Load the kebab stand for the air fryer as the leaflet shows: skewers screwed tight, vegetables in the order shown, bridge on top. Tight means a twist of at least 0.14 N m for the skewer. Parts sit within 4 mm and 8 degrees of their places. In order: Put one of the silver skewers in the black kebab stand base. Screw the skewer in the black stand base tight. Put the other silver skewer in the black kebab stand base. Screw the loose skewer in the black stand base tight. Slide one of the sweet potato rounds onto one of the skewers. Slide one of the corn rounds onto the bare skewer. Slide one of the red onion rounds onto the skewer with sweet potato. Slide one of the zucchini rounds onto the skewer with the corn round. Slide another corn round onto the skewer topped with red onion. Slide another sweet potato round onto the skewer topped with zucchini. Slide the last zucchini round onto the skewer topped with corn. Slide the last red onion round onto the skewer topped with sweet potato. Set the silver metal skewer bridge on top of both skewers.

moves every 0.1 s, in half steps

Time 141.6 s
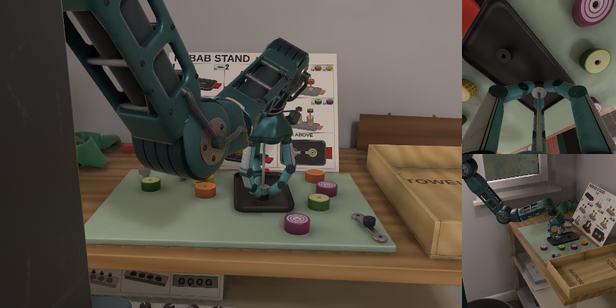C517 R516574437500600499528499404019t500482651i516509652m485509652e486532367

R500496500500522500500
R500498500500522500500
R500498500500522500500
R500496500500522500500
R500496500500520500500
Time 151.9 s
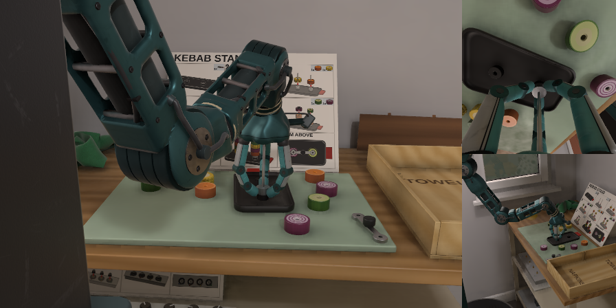C517 R516574437500600499485499401019t500482652i516509653m485509652e482535365

R501498499500514500500i484488491
Ri484488491
Ri484488491
Ri483488490m516491491
Rt500511496i486490493m513493493
Rt500504499i495497498m505497498
Rt500499500i501500500m499500500
Ri501501500m499501500
Rt500498499i501501499m499501499
R500500500t500498499i502501499m498501499
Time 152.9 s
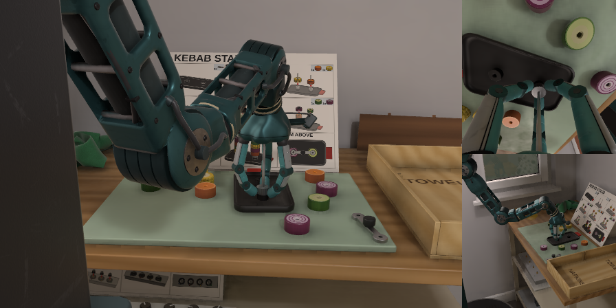C517 R516574437500600499480499402024t500480653i517510653m483510653e482535365

Rt500497500i503502500m497501500
Rt500498500m498501500
R499500501500496500500i502501500
R500502500500472500500
R500502500501446501500
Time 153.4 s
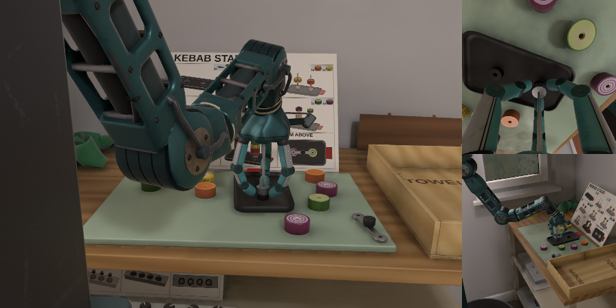C517 R516574437500600499488499401029t500477652i520512653m480511652e482535365

R501500499501430501500
R501500499501426501500
R501500501500428500500
R500500500499428501500
R499498501499428501500
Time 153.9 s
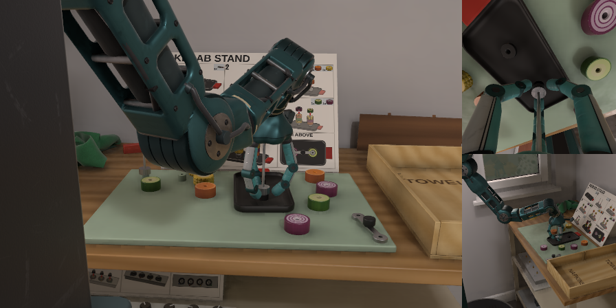C517 R516575437500600499549499413030t500477652i521512653m480511652e489530369

R500498500501428501500
R500500500501428501500
R500500500501428501500
R500500503500428500500
R500500503500432500500
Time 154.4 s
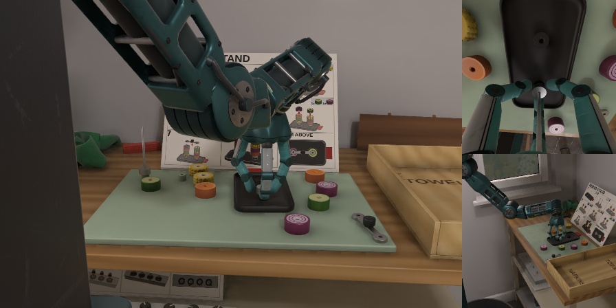C517 R516575438500600500591500459030t500477652i521512653m480511652e495522376

R499500501499456501500
R500498500499482501500
hold
hold
Rt500502500i497498500m502499500
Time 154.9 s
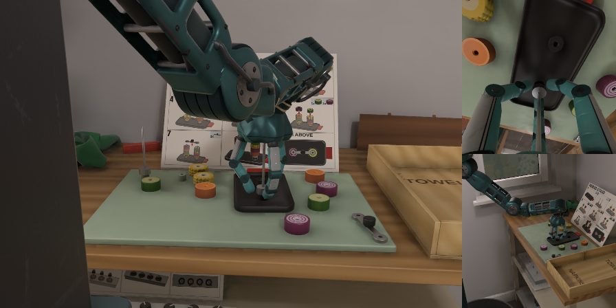C517 R516574438499600499598501478030t500477652i521512653m480511652e497518380

Rt500505500i495497500m504498500
hold
Rt500505500i495497500m504498500
Rt500501500i498499499m502499499
Rt500507497i490494495m510495495
Rt500513493i483490489m517490490
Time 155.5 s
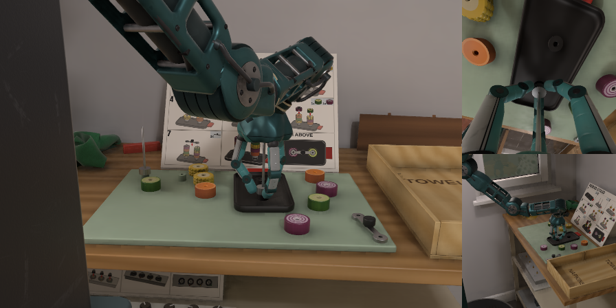C517 R516574438499600499598501478021t500481653i516509653m483510652e497518380

Rt500512494i484491491m515491492
hold
hold
hold
R500500500500508500500
R500498500500516500500
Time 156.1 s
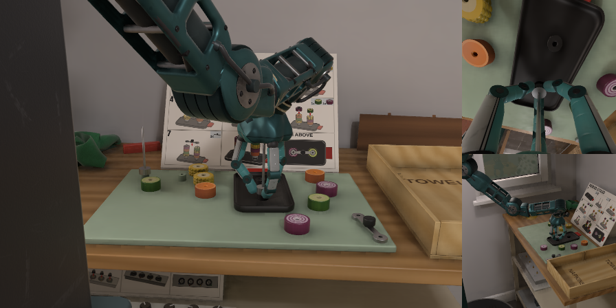C517 R516575438499600499597501475019t500482652i515509652m484509652e496519379

R500498500501522499500
R500500500501522499500
R500498500500522500500
R500498500500522500500
R500498500500522500500
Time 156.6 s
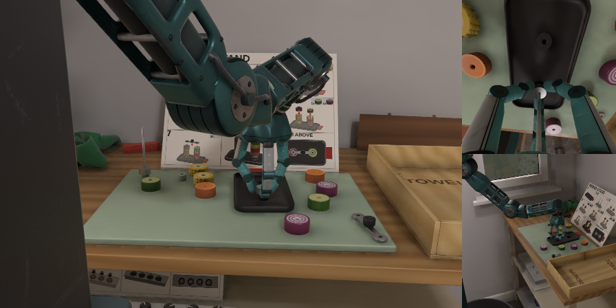C517 R516575438499600499590500456019t500482652i516509652m484509652e495522376

R500498500500522500500
R500498500500522500500
R500498500500522500500
R499498499500522500500
R499500499500522500500
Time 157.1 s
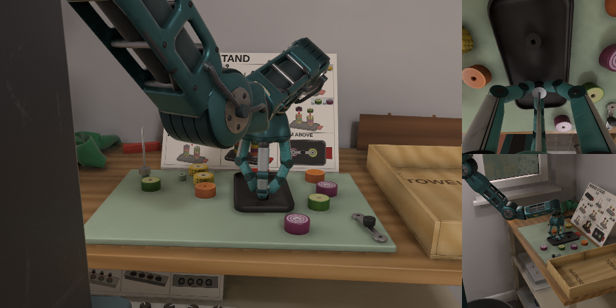C517 R516575438499600499580500440019t500482652i516509652m484509652e493525374

R499500499501522499500
R499500499500520500500
R499500499500520500500
R499500499500522500500i484491491m515491491
R499498499499522499500i485492492m514492492
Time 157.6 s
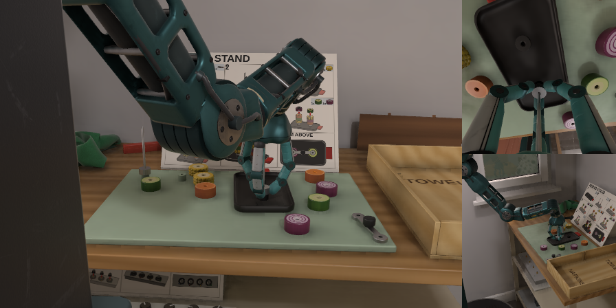C517 R516575438499600499567500425019t500482652i516509652m484509652e491528371

R499498499499522499500i484491491m515491491
R499498499500522500500i485492492m514492493
R500498497500522500500t500512494i483490490m516491491
R501498499500522500500t500514493i481489489m518489490
R500498500500522500500t500516492i479488487m520488488
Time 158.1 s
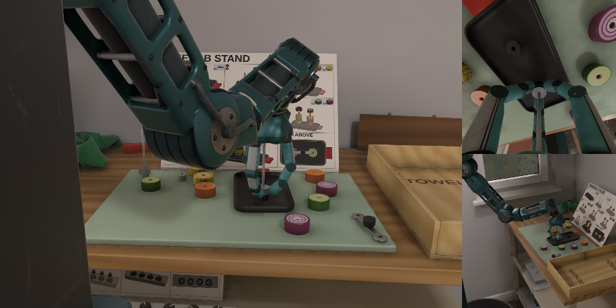C517 R516575438499600499551500414019t500483652i515509652m484509652e489530369

R500498500500520500500
R501498499500520500500t500511495i485492492m514492493
R500498500501522499500t500511494i484491491m515491492
R499498499500522497500t500511495i485492492m514492493
R499500499499522499500m514492492
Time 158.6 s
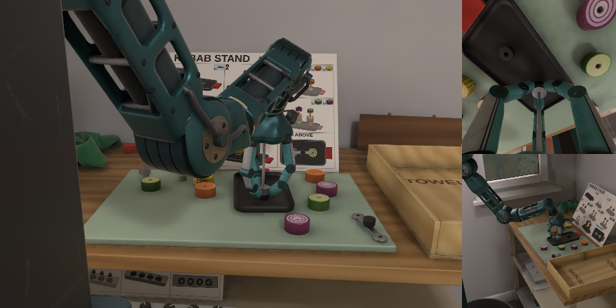C517 R516575438499600499536500407019t500482652i516509652m484509652e487532367

R500500500500522500500
R499500499500522500500t500513494i483490490m516491491
R499500499500522500500t500511495i485492492m514492493
R499500499500522500500
R499500499500522500500
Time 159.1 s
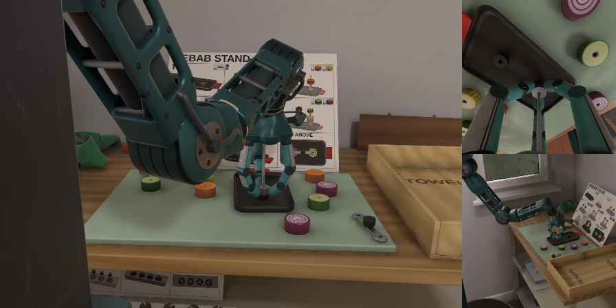C517 R516575438499600499517500401019t500482652i516509652m484509652e485533366

R499500499500522500500t500512494i484491491m515491492
R500498500500520500500t500511495i485492492m514492493
R500500500499520499500t500513494i483490490m516491491
R500500500499522499500t500514493i481489489m518489490
R500500500500522500500t500511495i485492492m514492492
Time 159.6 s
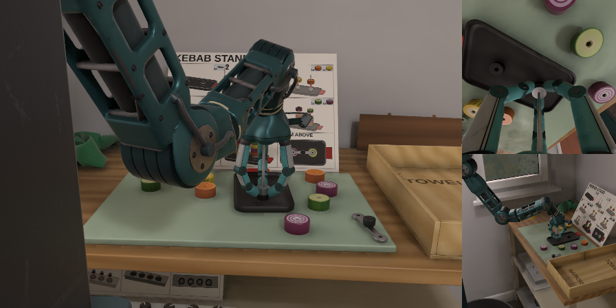C517 R516575438499600499496499400019t500483652i516509652m484509652e484534365

R500500500500522500500
R500500500500522500500
R500498500500520500500
R500498500500512500500
hold
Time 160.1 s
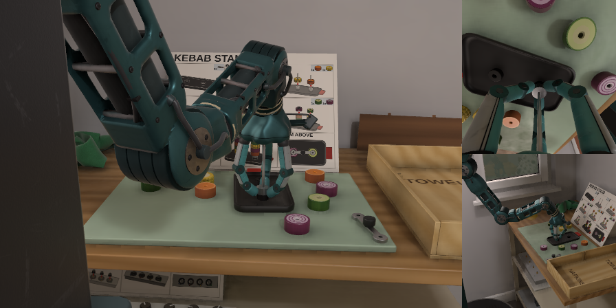C517 R516575438499600499481499402019t500482652i516509652m484509652e482535365

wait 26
Rt500508496i489494494m510494495
Rt500502499i497498499m503498499
R499498499t500499500i501500500m499500500
Rt500499500i501501500m499501500
Rt500498500i501501500m499501500
Rt500498500i502501500m498501500
hold
Rt500499500
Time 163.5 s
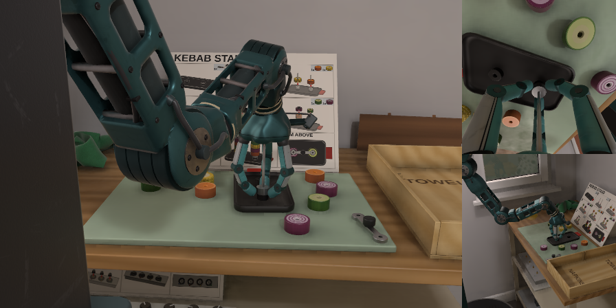C517 R516574437499600499481499402027t500479652i519511653m481511652e482535365

R500500500500494500500t500499500i501501500
R500500500500470500500t500499500
R500498500500444500500t500499500
R500498500500430500500t500499500m499500500
R501500501501428501500
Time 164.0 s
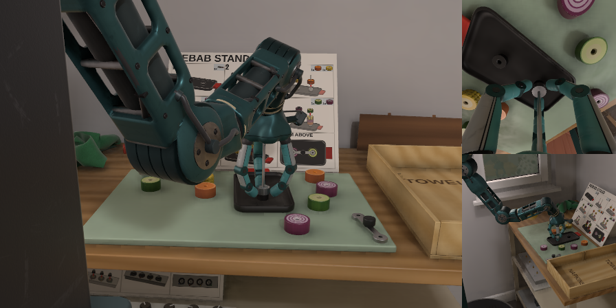C517 R516574437500600499520499402029t500477652i520511653m480511652e485533366

R501500501501428501500
R500500500501426501500
R500498500500426500500
R500498500500428500500
R500500500500428500500
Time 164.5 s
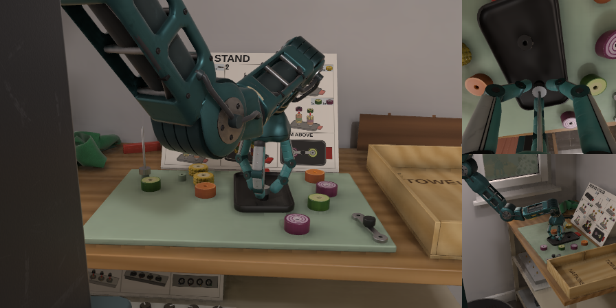C517 R516574438500600499575500434029t500477652i520511653m480512653e491527372

R500500500500428503500
R500500500500428503500
R500500500500434500500
R499500501500460500500
hold
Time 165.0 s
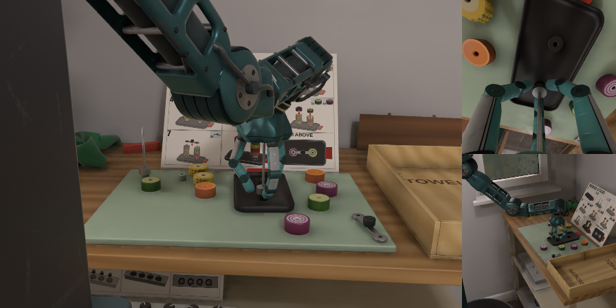C517 R516574438499600500598500478029t500477652i520511653m480512653e496519379

R500500500500498500500
hold
hold
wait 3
R500502500
hold
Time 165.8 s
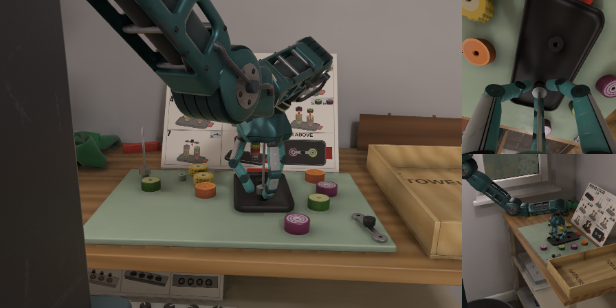C517 R516574438500600500598500478029t500477652i520511653m480512653e496519379

hold
Ri499499500m501500500
Rt500505500i495497500m504497500
hold
Rt500505500i495497500m505497500
Rt500505500i499499499m500500499
Rt500504498i493496496m507496496
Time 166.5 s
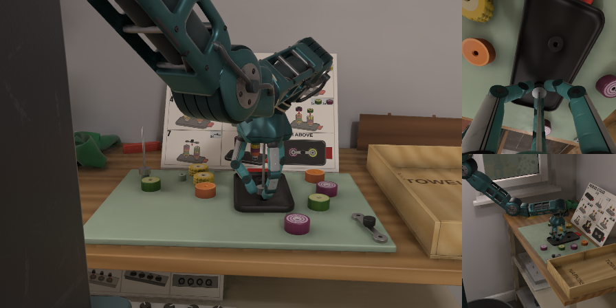C517 R516574438500600500598500478022t500482653i517510653m482510653e496519379

Rt500510495i484491491m515491492
Rt500516491i477487486m522487487
Rm522487487
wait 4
R500496500
hold
hold
R500496500500508500500
R501496499500518500500
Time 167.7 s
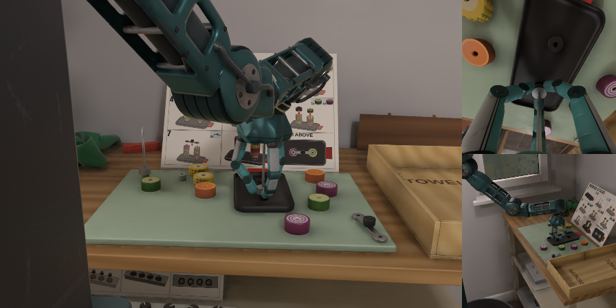C517 R516575438500600499597500477019t500483652i515509652m484509652e496519379

R501496499500522500500
R501496499500522500500
R500496500500522500500
R500496497500522500500
R500496497500522500500
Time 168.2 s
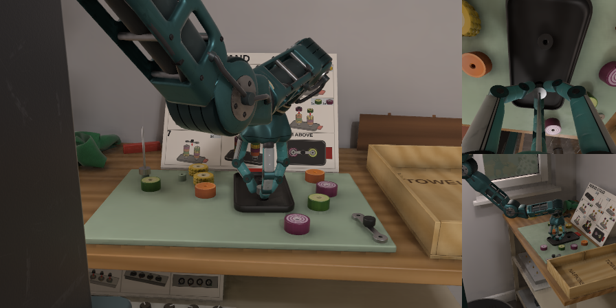C517 R516575438499600499591500458019t500483652i515509652m484509652e495522376

R500496497500522500500
R500496497500522500500
R500496497500522500500
R501496499500522500500
R500496497500522500500
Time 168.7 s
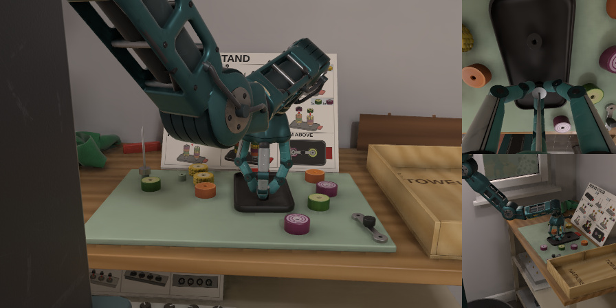C517 R516575438499600499581500441019t500483652i515509652m484509652e493525374

R500496497500522500500
R500496497500520500500
R500496497500520500500
R500496497499522499500
R500496497499522499500
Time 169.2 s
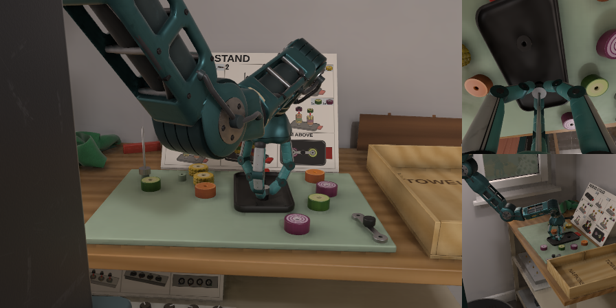C517 R516575438499600499568500427019t500483652i515509652m484509652e491528371

R499496499501522499500
R499496499501522499500
R499496499500522500500
R499496499500522500500
R499496499500522500500
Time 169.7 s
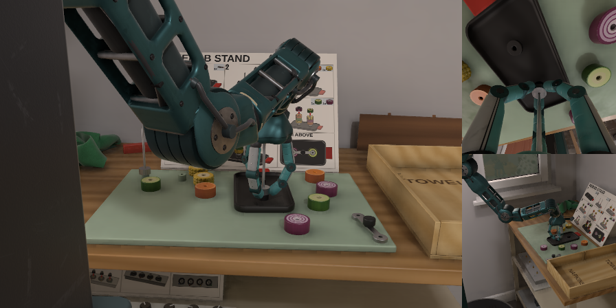C517 R516575438499600499553500415019t500483652i515509652m484509652e489530369

R499496499500522500500
R499496499500520500500
R499496499500520500500
R499496499500522500500
R499496499500522500500
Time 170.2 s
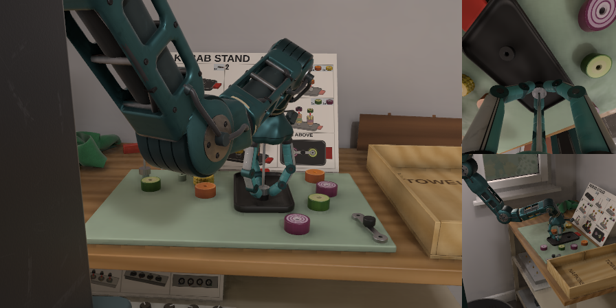C517 R516575438499600499536500407019t500483652i515509652m484509652e487532367

R499496499500522500500
R499496499500522500500
R499496499499522499500
R499496499499522499500
R497496497500522500500
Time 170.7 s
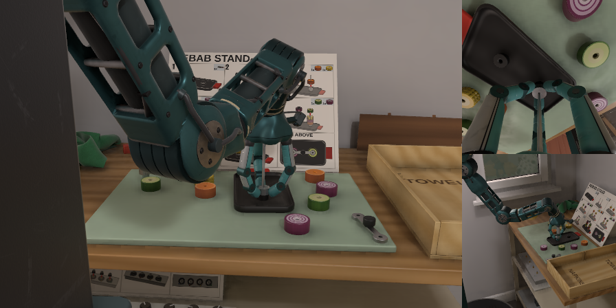C517 R516575437499600499517499401019t500483652i515509652m484509652e485533366

R499496499501522499500i478488487m521489488
R499496499501520499500
R499496499500520500500
R500496500500522500500
R500496500500522500500
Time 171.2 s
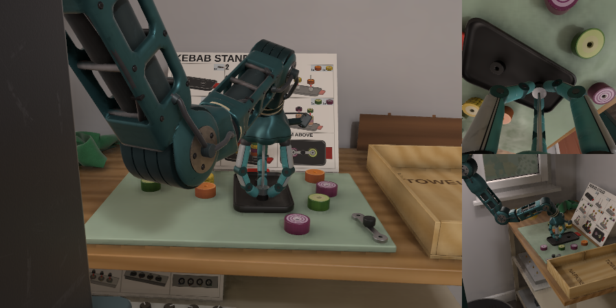C517 R516575437499600499498499400019t500483652i515509652m484509652e483534365

R500496500500522500500i478488487m522489488
R500496500500522500500i478488487m522489488
R500496500500520500500i478489487m522489488
R500496500500512500500i478489486m522489487
Ri478489487m522489487
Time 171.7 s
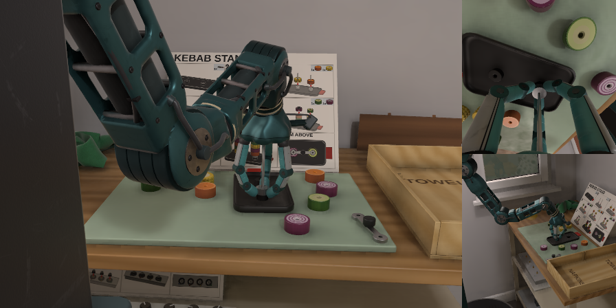C517 R516575437498600499481499402019t500483652i515509652m484509652e482535365

Ri478489487m522489487
Ri478489487m522489487
Ri478489487m522489487
Ri478489487m522489487
Ri478489487m522489487
R500494500i478489487m522489487
Ri478489487m522489487
Ri478489487m522489487
Ri478489487m522489487
Ri478489487m522489487
Rt500508496i488494494m512494494
Rt500501500i499500500m501500500
Rt500499500i501500500m499500500
Rt500498500i501501500m499501500
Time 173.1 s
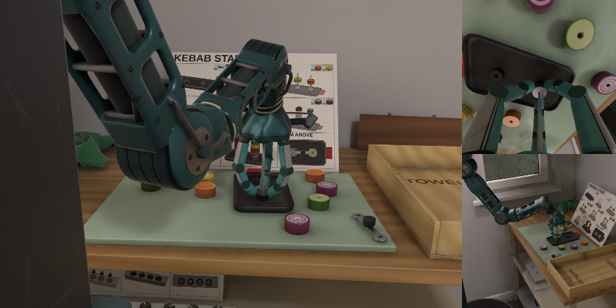C517 R516574438499600500481499402023t500482652i517510653m482511653e482535365

R499498499499502499500t500498499i501501499m499501499
Rt500497500i502501499m499501499
R499502499500500500500m498501499
Ri502501500m499501500
R500502500500484500500t500499500
